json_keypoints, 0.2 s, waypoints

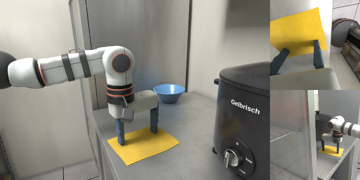R 450 -329 15, -1 0 -100, -99 -14 1, 96. Camera 338 -720 286, 34 88 -31, 93 -38 -4
{"arm": {"points": [451.3, -329.1, 134.9, 507.2, -320.7, 14.2, 392.8, -337.5, 15.5]}}

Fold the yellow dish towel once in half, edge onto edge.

{"arm": {"points": [451.4, -328.8, 129.4, 492.7, -322.6, 8.7, 406.2, -335.3, 10.1]}}
